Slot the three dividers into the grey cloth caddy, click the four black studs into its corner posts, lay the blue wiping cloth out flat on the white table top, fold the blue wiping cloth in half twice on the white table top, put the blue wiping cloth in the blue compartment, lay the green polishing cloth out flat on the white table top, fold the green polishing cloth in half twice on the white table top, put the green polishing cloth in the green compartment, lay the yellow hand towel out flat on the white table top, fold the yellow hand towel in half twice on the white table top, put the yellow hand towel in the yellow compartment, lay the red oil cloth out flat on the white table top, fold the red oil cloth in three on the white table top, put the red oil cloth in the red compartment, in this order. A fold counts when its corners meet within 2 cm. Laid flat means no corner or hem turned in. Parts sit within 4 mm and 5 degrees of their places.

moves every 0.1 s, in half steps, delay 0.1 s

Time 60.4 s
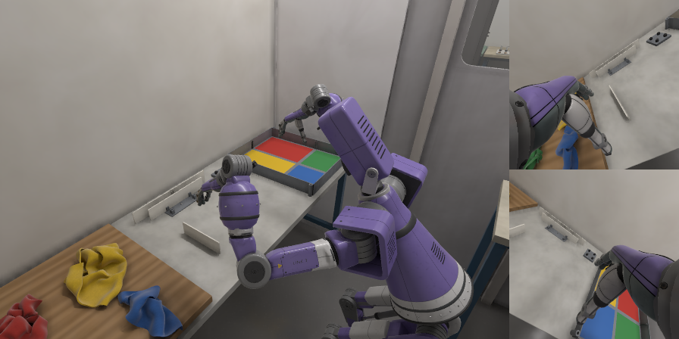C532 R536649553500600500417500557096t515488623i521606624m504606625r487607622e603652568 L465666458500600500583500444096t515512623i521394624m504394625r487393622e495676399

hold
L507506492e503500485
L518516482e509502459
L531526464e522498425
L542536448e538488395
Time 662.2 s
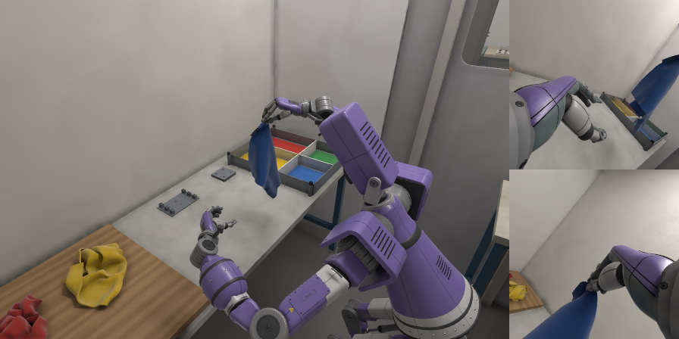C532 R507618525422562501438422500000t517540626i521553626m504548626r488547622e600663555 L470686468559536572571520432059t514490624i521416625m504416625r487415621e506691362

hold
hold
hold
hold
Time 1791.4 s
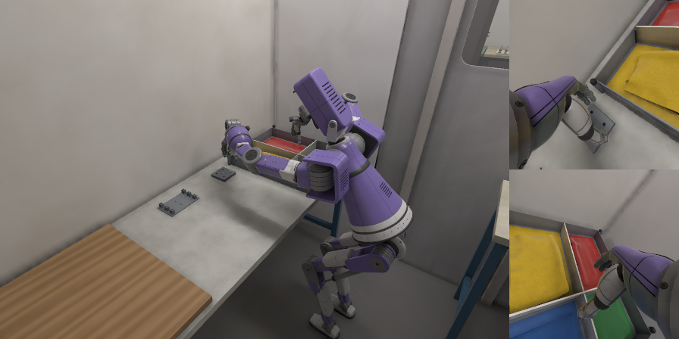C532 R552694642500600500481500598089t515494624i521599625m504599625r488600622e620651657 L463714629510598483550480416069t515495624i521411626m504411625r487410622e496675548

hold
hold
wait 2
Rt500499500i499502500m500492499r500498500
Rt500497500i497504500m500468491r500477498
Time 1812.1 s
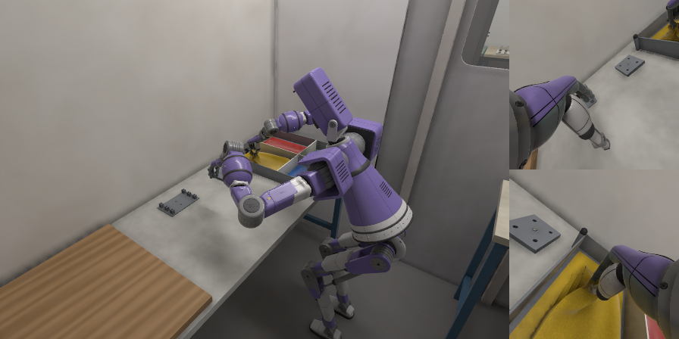C532 R492725653499600501416499555000t513539623i517555624m506545563r490543556e588667654 L459698549500600500571500430089t515505624i521401626m503401625r487400622e493677464

R492516493
R492514493
R492512493
R495512495
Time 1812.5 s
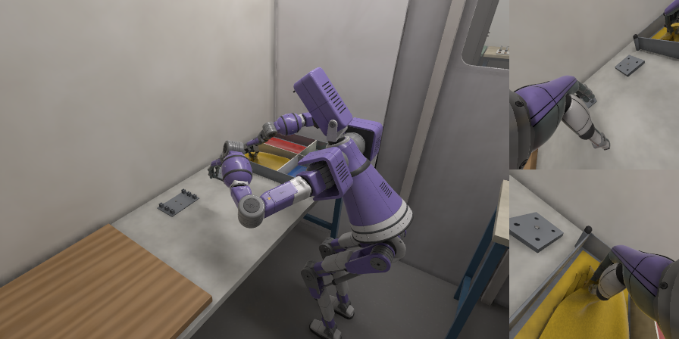C532 R491728652499600501416499555000t513539623i517555624m506545563r490543556e585669653 L459698549500600500571500430089t515505624i521401626m503401625r487400622e493677464

R497510497
R500506498
hold
hold
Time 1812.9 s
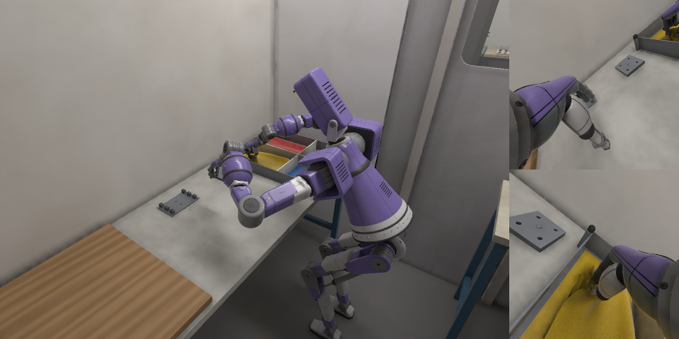C532 R490730651499600501416498555000t513539623i517555624m506545563r490543556e584670652 L459698549500600500571500430089t515505624i521401626m503401625r487400622e493677464

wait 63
R497500503
R495500503t504513495i502488495m500500502r500500502
R493500504t503502499i500498499m500497504r500499505
R493500504t502495501i499505501m500499509r500498508
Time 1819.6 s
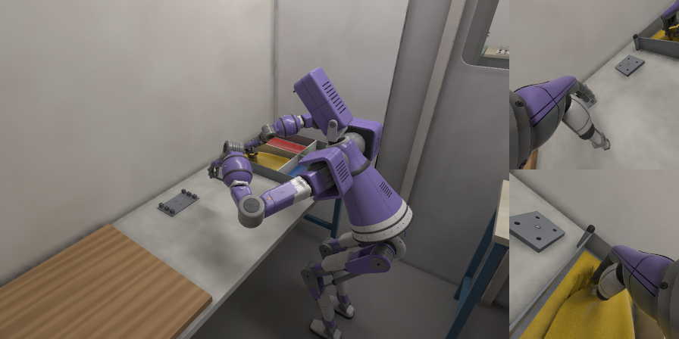C532 R489730651499600501417498555000t513539623i517555624m506545563r490543556e584670652 L459698549500600500571500430089t515505624i521401626m503401625r487400622e493677464

R493500504t502487502i498513502m500500509r500499505
R493498504t502491502i499508502r500499505
R493498506t501490501i499509501m500500502r500499503e493492497
R491498506t500499500i500501500m500500502r500499503
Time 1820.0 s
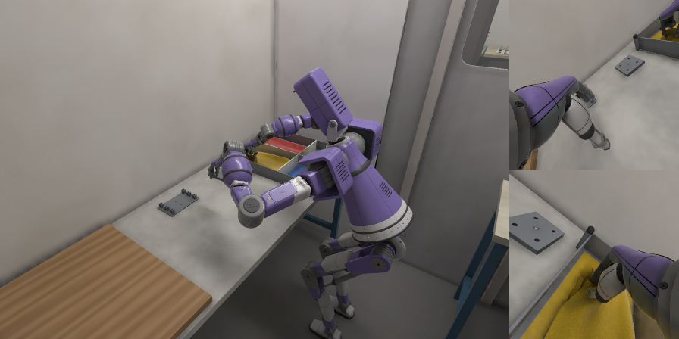C532 R488730652499600501416499555010t515529625i515565626m507544573r490541563e583670652 L459698549500600500571500430089t515505624i521401626m503401625r487400622e493677464

R491498506t500495499i500505499
R493498506t499500500i500500499
R493500504t500495500i500506500
R493498504t500491500i500510500
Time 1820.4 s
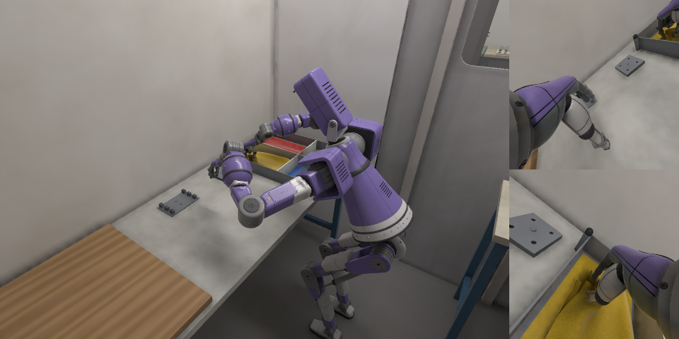C532 R486730654499600501416499555016t515525624i515568625m507544574r490540566e581669651 L459698549500600500571500430089t515505624i521401626m503401625r487400622e493677464

Rt500487500i500514500
hold
Ri500505500
hold
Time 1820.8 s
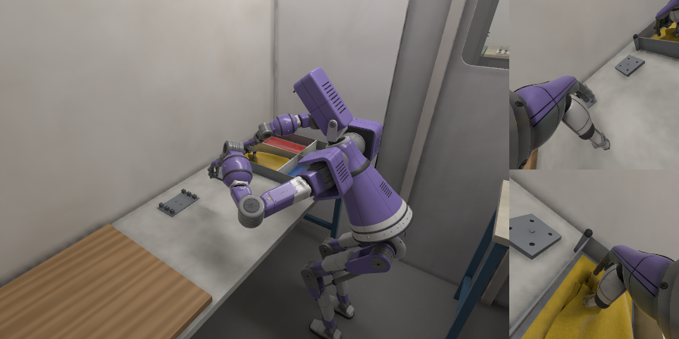C532 R485730654499600501416499555034t515514625i515581625m507544575r490540566e580669650 L459698549500600500571500430089t515505624i521401626m503401625r487400622e493677464

hold
hold
R502500498t500503500i500497500
R505500497t500505500m500500499
R505500497t501512499i501490499m500500498r500500498
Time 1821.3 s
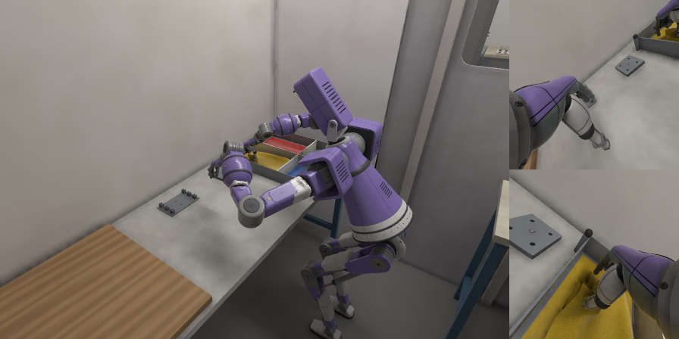C532 R485730654499600501416498555034t515513624i515581625m507544575r490540566e581669650 L459698549500600500571500430089t515505624i521401626m503401625r487400622e493677464

R505500495t500504500i500496500m499500500r500501500
R505502495t500503500i500495500m500500501r500500501
R503502497t499502500i499496500m500500501r500500501
R503502497
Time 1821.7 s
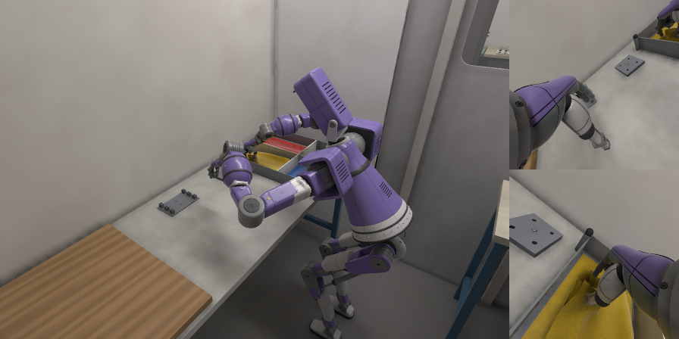C532 R486730653499600501416498555024t515520624i515575625m506544574r490540566e582669651 L459698549500600500571500430089t515505624i521401626m503401625r487400622e493677464

R505502497t500504500i500496500
R505502497t500504500i500496500
R505502495t500506500i500494500
R505500497
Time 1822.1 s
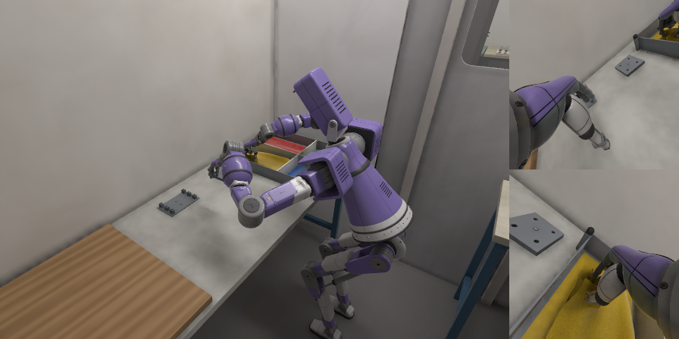C532 R487730652499600501416498555017t515524624i515569625m506544574r490540566e582670651 L459698549500600500571500430089t515505624i521401626m503401625r487400622e493677464

R505498497t501506499i501495499m500500499r500500499
R505498497t500501500i500499500m499500500r499500500
R505500495t500503500i500497500m500500501r499500500
R503500495i499498501m500500501r500500501
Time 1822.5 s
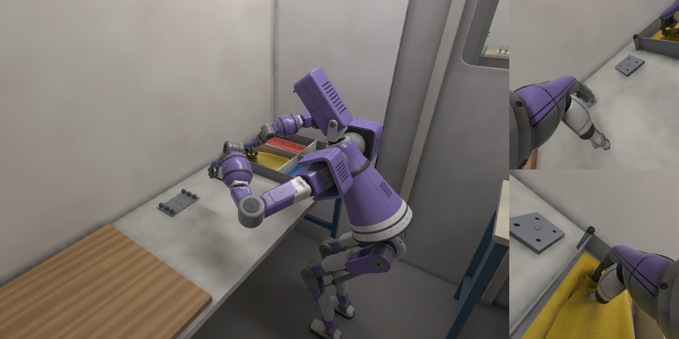C532 R489730651499600501416498555010t515529624i516565625m506544574r490540566e583669652 L459698549500600500571500430089t515505624i521401626m503401625r487400622e493677464

R503502497t500503500i500497500r501500500
Rt499503500i500496500
R502500500t500503500i501495500
Rt500503500
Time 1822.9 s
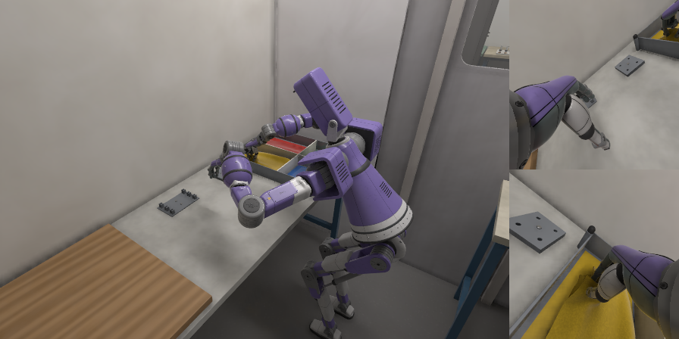C532 R489730651499600501416498555005t515532624i515561625m506543575r490540566e584670652 L459698549500600500571500430089t515505624i521401626m503401625r487400622e493677464

Rt500503500i500495500
Rt500503500i500495500
Rt500503500i501495500
Rt500504500i501494500
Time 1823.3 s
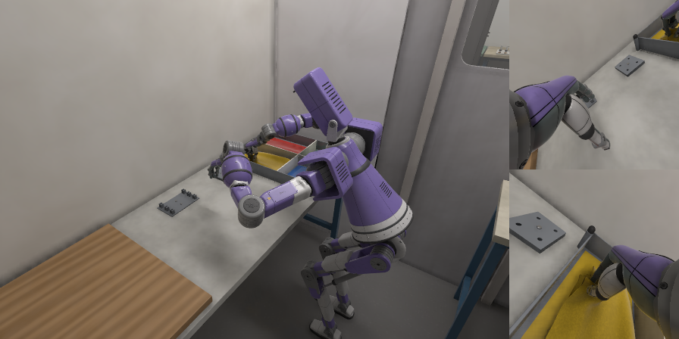C532 R489730651499600501416498555000t515536624i516556626m506544575r490540566e584669652 L459698549500600500571500430089t515505624i521401626m503401625r487400622e493677464

Rt500504500i501494499
Rt500505500i501493499
Rt500507499i501493498
Rt500506499i500497499
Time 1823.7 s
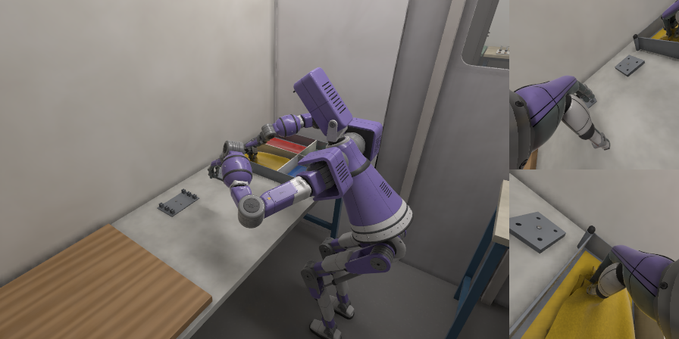C532 R489730651499600501416498555000t515536625i517554626m506544575r490540566e584669652 L459698549500600500571500430089t515505624i521401626m503401625r487400622e493677464

Rt501512496i502488496m500500499r500500499
Rt501520493i503480493m500500497r500500497
Rt503526490i505475489
R500498500500500502500m500500497r500500497
R500496500503498505500m500500497r500500497
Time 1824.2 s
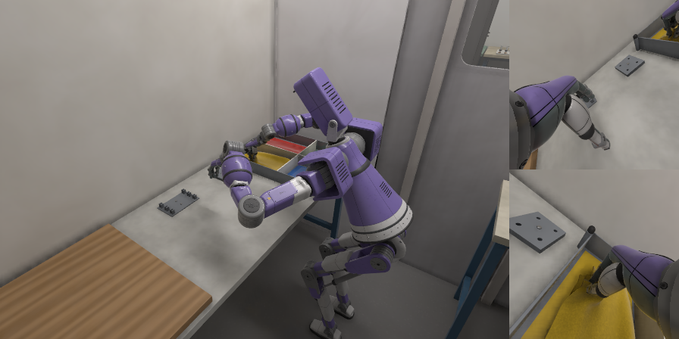C532 R489730651499600501416498555000t515537625i517553626m506544572r490540563e584669652 L459698549500600500571500430089t515505624i521401626m503401625r487400622e493677464

R498492500507500511500m500500497
R498486502509500514500m500500497r500500497
R498484502510500516500m500500497r500500497
R498486502512500518500m500500497
